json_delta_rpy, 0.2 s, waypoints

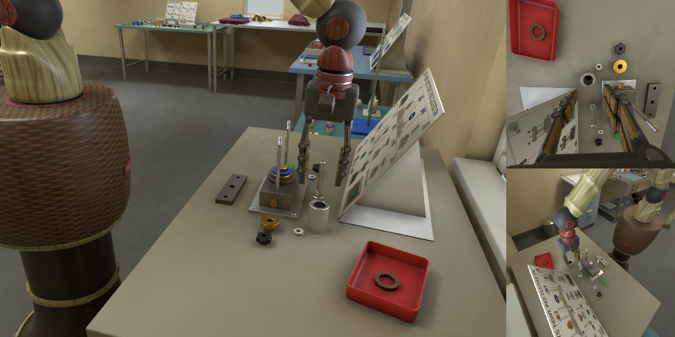R 660 -238 919, -1 1 -100, -96 28 1, 56. Base. Camera 495 -913 1263, 4 89 -44, 100 -3 3

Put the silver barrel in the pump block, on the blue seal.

{"arm": {"position": {"x": -1.4, "y": -18.5, "z": -13.5}, "rotation": {"roll": -0.4, "pitch": -0.3, "yaw": 0.0}}, "base": {"forward": 0.1, "left": -0.1, "turn_left": 0.0}}
